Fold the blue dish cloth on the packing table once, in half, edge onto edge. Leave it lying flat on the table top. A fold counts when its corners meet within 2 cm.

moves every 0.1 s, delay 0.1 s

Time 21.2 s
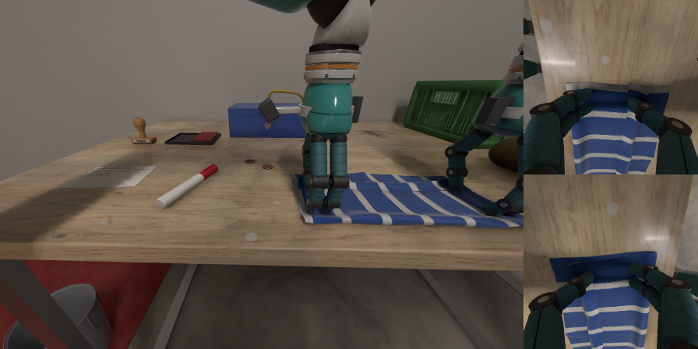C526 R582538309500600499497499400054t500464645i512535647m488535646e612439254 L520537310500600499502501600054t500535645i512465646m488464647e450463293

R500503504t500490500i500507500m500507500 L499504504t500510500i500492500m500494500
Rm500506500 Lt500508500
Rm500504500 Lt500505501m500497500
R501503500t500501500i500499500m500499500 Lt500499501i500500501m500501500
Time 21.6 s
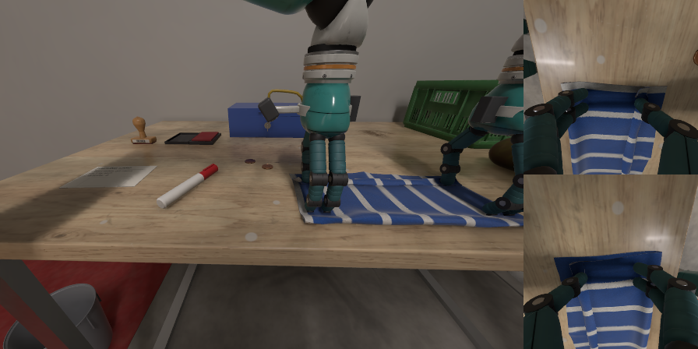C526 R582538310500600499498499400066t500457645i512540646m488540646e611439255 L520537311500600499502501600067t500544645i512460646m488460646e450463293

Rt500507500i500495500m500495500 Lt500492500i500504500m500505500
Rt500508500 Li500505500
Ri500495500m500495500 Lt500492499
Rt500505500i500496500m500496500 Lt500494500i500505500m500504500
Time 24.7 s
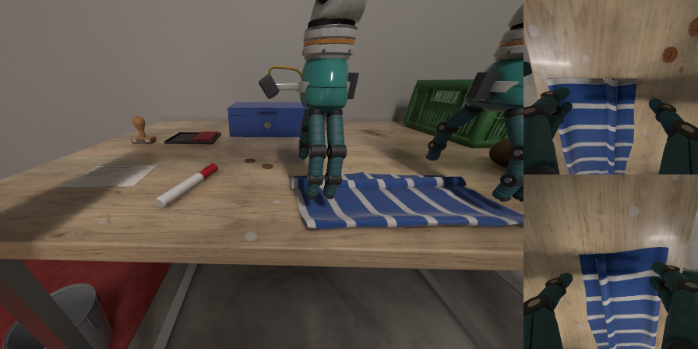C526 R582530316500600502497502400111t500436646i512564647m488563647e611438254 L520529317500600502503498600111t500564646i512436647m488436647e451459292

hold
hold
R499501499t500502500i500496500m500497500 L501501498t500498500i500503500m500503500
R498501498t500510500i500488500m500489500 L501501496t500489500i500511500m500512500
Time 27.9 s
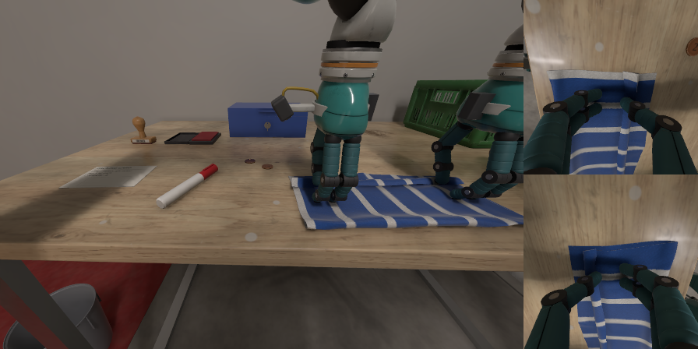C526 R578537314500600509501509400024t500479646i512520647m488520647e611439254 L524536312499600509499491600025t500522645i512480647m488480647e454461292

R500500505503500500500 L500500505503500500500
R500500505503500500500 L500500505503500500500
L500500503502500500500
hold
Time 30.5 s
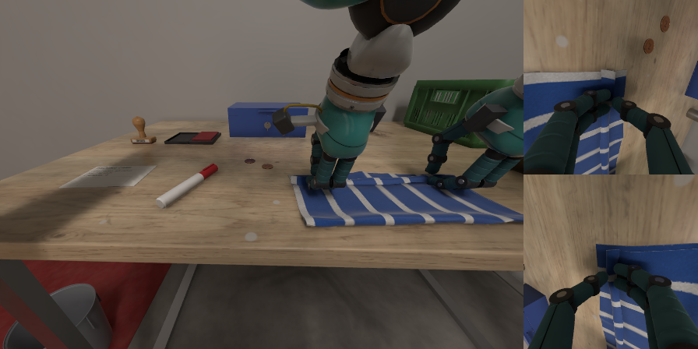C526 R578536321499587549500549413006t500488645i512512646m488511646e617439248 L524536319499587549499451587002t500510645i512491647m488491647e456456291

Rt500502500i500498500m500499500
Rt500503500i500498500m500498500
Rt500503499i500497499m500497499
R500498500t500492501i500505501m500505501 L500498500t500506500i500494500m500494500
R500492500i500506501 L500492500
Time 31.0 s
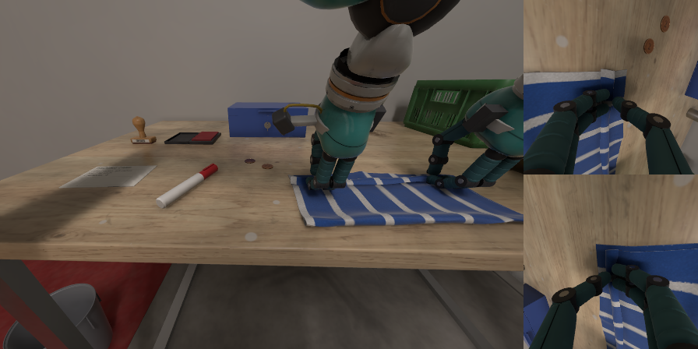C526 R578536321499587549500549413000t500492644i512509645m488509645e617439248 L524536319499587549499451587004t500511646i512490647m488490647e456455291

R500487499499500500500t500490501i500508501m500508501 L501487499499497499500
R500485497497500500500t500492500i500508500m500508500 L502485498497491498500t500511500i500489500m500489500
R500488495495500500500i500506500m500506500 L503488497496486497500t500518500i500482500m500482500
R500494495494500500500 L505494496495485496500t500523500i500477500m500477500
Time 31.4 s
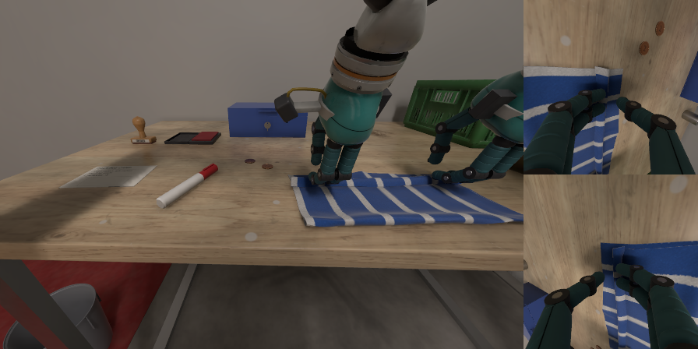C526 R578531320499589546500546411020t500481645i512518646m488517646e618436246 L524530319497589546490454588022t500521646i512481647m488481647e457453291

R501499496494500500500 L505499496494484496500i500481500m500481500
R500501496494500500500 L504500496495484496500
R500500495494500500500 L503500496495484496500
R500500495495500500500 L503501496495485496500t500502500
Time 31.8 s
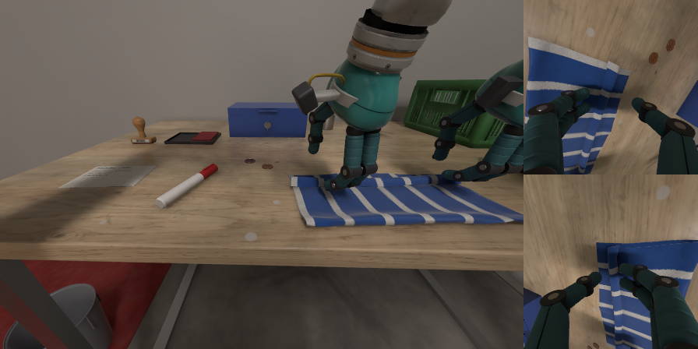C526 R578530318499593538500538407024t500478645i512520646m488520646e617435246 L526529317492592538467462586062t500540646i512461647m488461647e460455290

R500500495495500500500 L504501496495485496500
R500501495494500500500 L504501496494484496500
R500500495494500500500 L504501497494484496500
R500501495494500499500 L504501497495484496500
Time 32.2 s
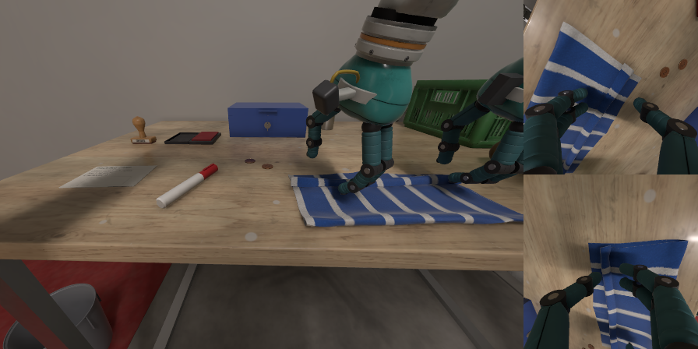C526 R578530316499595530500530405025t500478645i512520646m488520646e616435247 L528530315490596527444472578065t500542646i512460647m488460647e462458290

R500500496494500500500 L504500496495484496500
R500501496494500500500 L503501496495485496500
R500501495495500500500 L503501496495485496500
R500501495495500500500 L503501496495484496500
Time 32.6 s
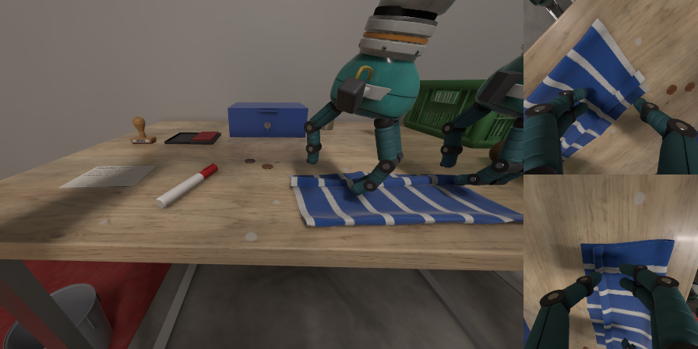C526 R578531313500598522501522402025t500478645i512520646m488520646e615435248 L529530313490598517426481564065t500542646i512460647m488460647e463460290

R500500495494500500500 L504501496495484496500
R500501495494500500500 L504501496494484496500
R500501495494500500500 L503500496494485496500
R500500495494500500500 L503501497495485496500
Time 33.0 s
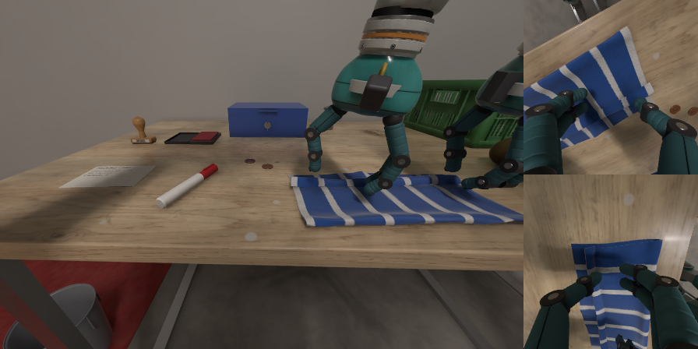C526 R578531311499599513501513401025t500478645i512520646m488520646e614435250 L531530311493600507411491545065t500542646i512460647m488460647e464462290

R499500496495500500500 L503501497496487496500
R500500498 L502500498498493498500
hold
hold
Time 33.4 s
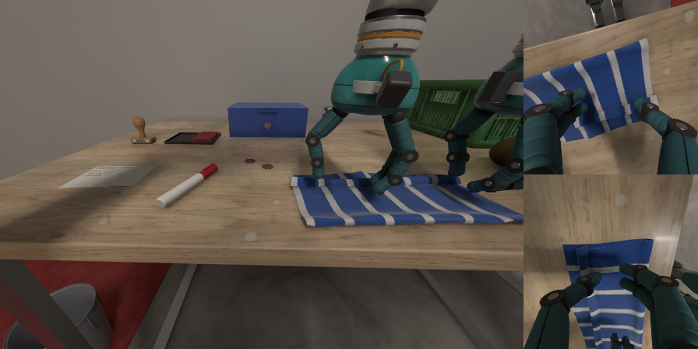C526 R578531309500600508501508400025t500478645i512520646m488520646e613435250 L532530310496600501405496532065t500542646i512460647m488460647e463463290

L500500500500500500500
R500503502 L500503502
R500509508499499500500 L500509506500499500500
R499513511 L500513508
R499511509 L500512507
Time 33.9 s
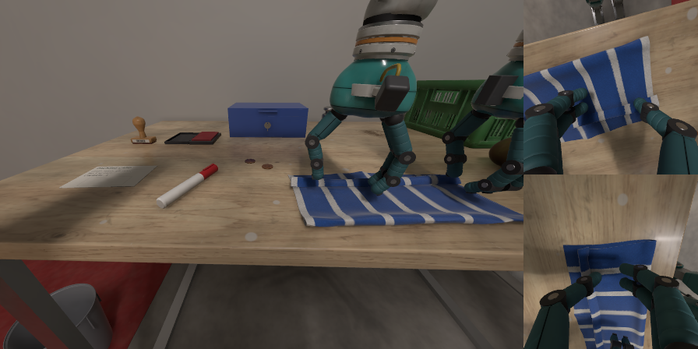C526 R578534312499600507501507400025t500478645i512520646m488520646e611437254 L532533311496600501405496531065t500542646i512460647m488460647e464466290

R500507506 L500508506
R501504505 L500504505
R500502505501500500500 L500502505
R499501506e501504501 L500501506500500501500
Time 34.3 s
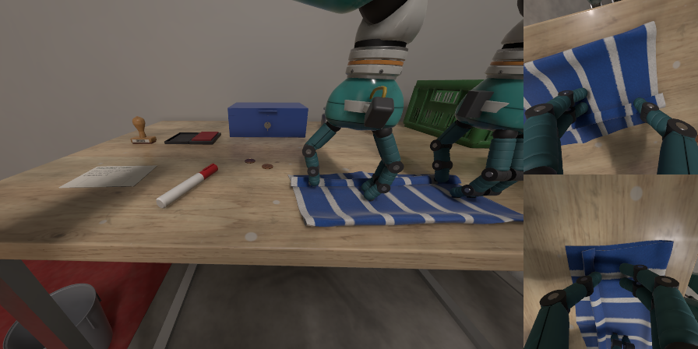C526 R578536315499600507501507400025t500478645i512520646m488520646e610438256 L532536314496600501405496531065t500542646i512460647m488460647e465467290

R500501506502500500500e501504501 L500500506
R501500506e501502500 L500500506
R500499505502500500500e501502500 L500500505501500501500
R499500504503500500500 L500500505
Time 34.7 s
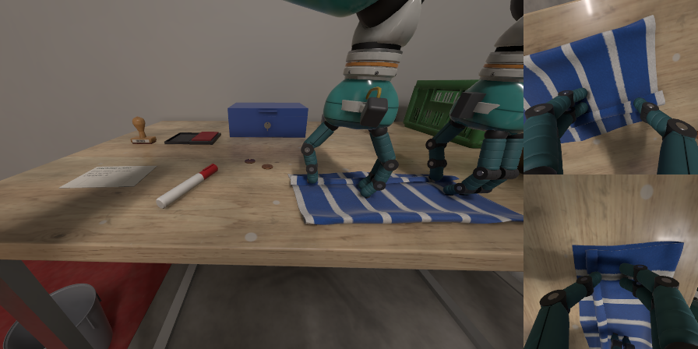C526 R578536317499600509502509400025t500478645i512520646m488520646e610440256 L532536317495600501405495531065t500542646i512459647m488460647e467467289

R500500504 L500499504501500501500
R500500502 L500500502500500501500
hold
hold
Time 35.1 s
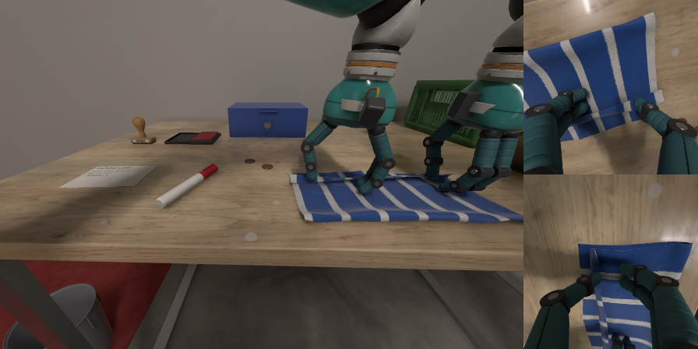C526 R578536318499599512502512401025t500478645i512520646m488520646e610440256 L532536318494600502405494531065t500542646i512459647m488459647e468467288

hold
L500500501500502500500
L500501501500504500500
L501501501500505500500
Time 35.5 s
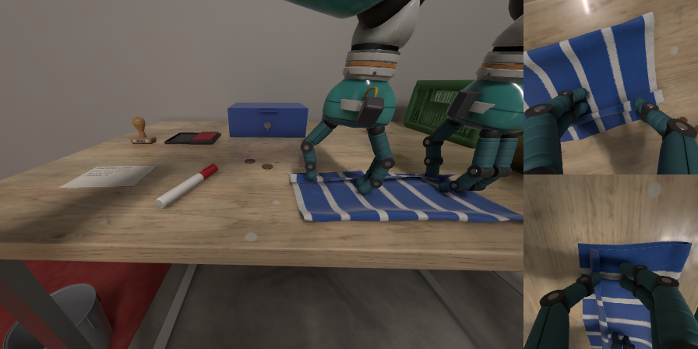C526 R578536318499599512502512401025t500478645i512520646m488520646e610440256 L532536318494600502406494534065t500542646i512459647m488459647e468467288

L501501502500505500500
L501501502500505500500
L501500501500505501500
L501500501501505501500i500501500
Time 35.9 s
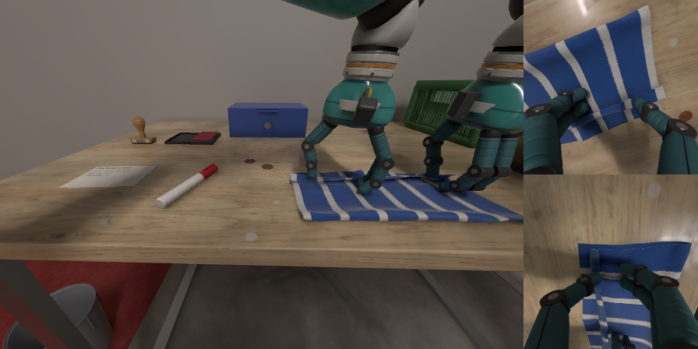C526 R578536318499599512502512401025t500478645i512520646m488520646e610440256 L533536319494600502409493541065t500542646i512459647m488460647e469467288

L500500501501504501500
L500500501
L500501501500501501500
hold
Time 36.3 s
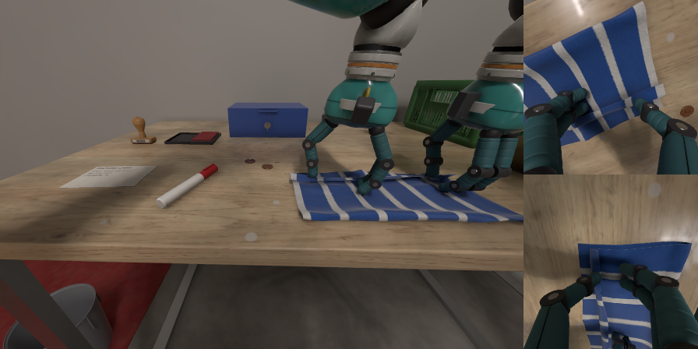C526 R578536318499599512502512401025t500478645i512520646m488520646e610440256 L533536319493600503411492545065t500542646i512459647m488460647e470467288

hold
R501501500504500500500 L500500501500498499500
R500502499507500500500 L500500501500497499500i500501499m500500499
R500501499506500500500 L500500502500495500500
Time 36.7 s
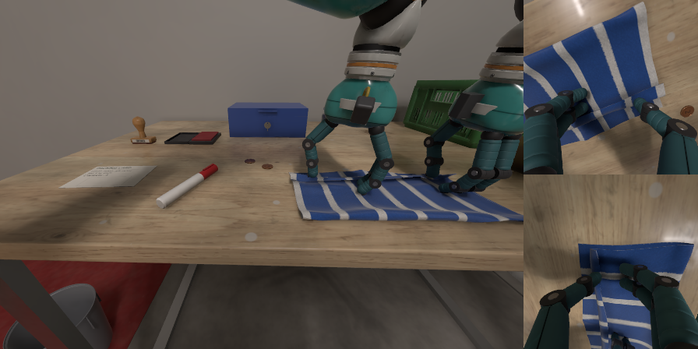C526 R578537318500599517502517401024t500478645i512520646m488520646e611439254 L533536320494600503410493543065t500542646i512460647m488460647e469467288

L501500502500493500500
L502500503500491500500i500499500m500499500
Rm500501500 L502500503500491499500m500500501
Rm500502501 L501500503500491499500
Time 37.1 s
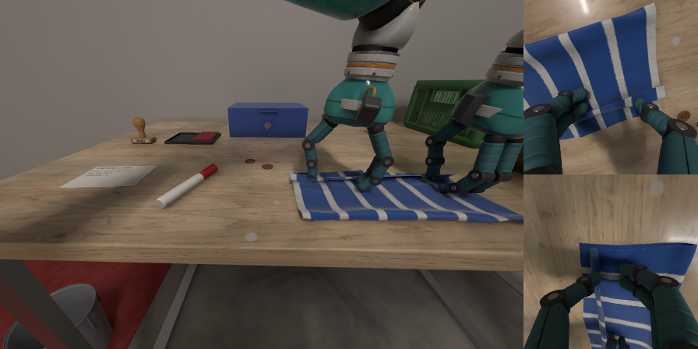C526 R578537318499598519502519402024t500478645i512520646m488520646e612439254 L533536321494600502405494531065t500542646i512460646m488459646e471468287

Ri500501501 L500499504500491499500
L501499504499491498500
L501499503499492498500
L500500502500495499500
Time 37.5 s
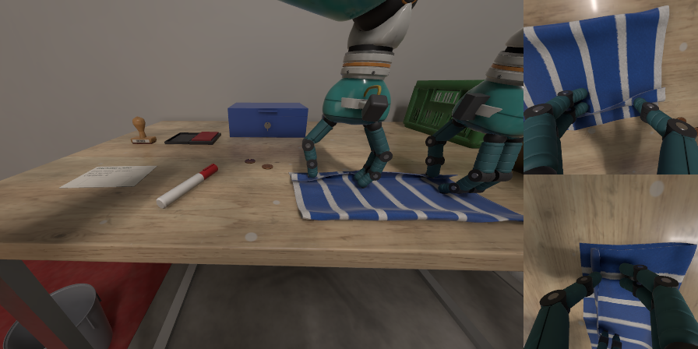C526 R578537318499598519502519402025t500478645i512520647m488520647e612439254 L534536322496600500402496519065t500542646i512460646m488460647e471468287

Ri500501500 L500500501
hold
hold
R500500501506500500500t500497500i500504500m500505500 L501498503501504505500
R501499501512500500500t500495500i500507500m500507500 L502496506502508511500
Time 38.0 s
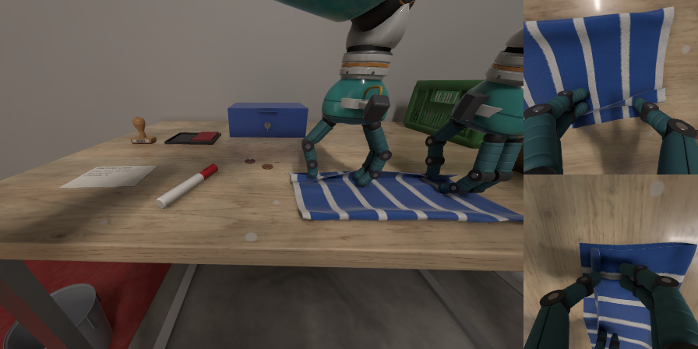C526 R578536318500598520502520402025t500478645i512521647m488520647e612438253 L534536323495600501402495517065t500542646i512460646m488460647e473468286

R501499500513500500500i500507500m500508500 L503495506503511512500
R501499500511500500500t500496500i500507500m500508500 L502496507504513511500
R500498501510500500500t500496501i500508501m500509501 L502497509504514510500
R500498501508500500500t500495500i500509500m500510501 L502497509504516509500
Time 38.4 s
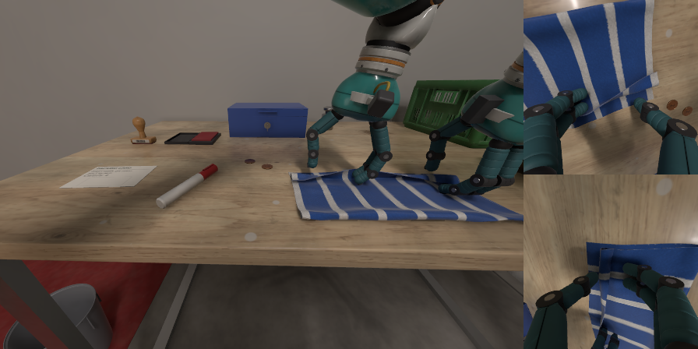C526 R578535319500593537502537407036t500473645i512527646m488527646e615437249 L534534326479597508409478534065t500542646i512460646m488460647e487468279

R500499501506500500500i500509500m500509501 L503498509504517507500
R500500502t500495500i500509500m500510501 L502499509503518505500
R500500502500500500500i500508500m500510500 L502500510502518503500
R500501503498500500500 L501500510500516501500
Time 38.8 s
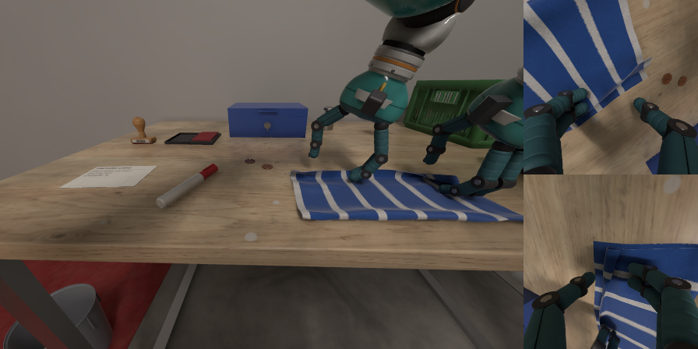C526 R578534320499590544502544410048t500468645i512534646m488533646e616437248 L535533330474595519423468555065t500542646i512460646m488460647e490468277

R500501502i500505501 L502500506500510500500
Rt500499500i500503501m500505501 L501500502
Ri500502501
Ri500501501m500503501 L500500500500500500500
